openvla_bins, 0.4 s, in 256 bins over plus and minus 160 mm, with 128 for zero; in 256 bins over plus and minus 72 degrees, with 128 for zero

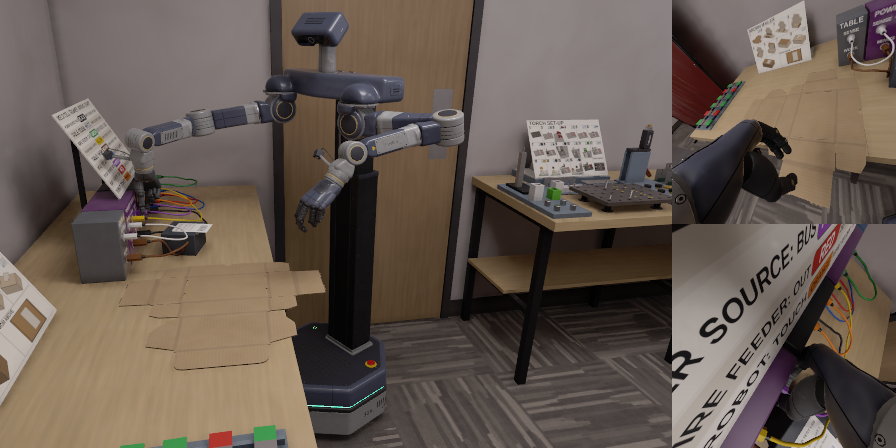R -636 -45 1647, 6 100 -7, -19 8 98, 10, tips 15 35 124, 25 59 125, 7 59 126, -10 43 56, -22 42 51. L -77 2 1415, -17 87 47, 68 -24 69, 28, tips 15 -26 124, 24 -68 125, 6 -69 125, -10 -40 66, -21 -39 60. Base. Camera 667, 2 -94 -35

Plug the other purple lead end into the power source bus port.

129 128 128 128 128 128 36 125 102 139 131 142 133 130 143 135 128 128 128 128 128 128 128 128 128 128 128 128 75 128 128 128 128 128 128 128 128 128 128 128 128 128 128 128 128 128 128
